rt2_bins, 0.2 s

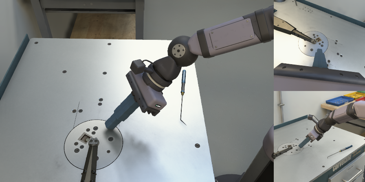R 464 -395 17, 61 -29 -74, -41 -91 1, 0. Camera 707 -37 612, -46 -49 -74, -73 69 0

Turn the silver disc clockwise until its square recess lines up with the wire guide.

0 128 133 126 128 128 128 254
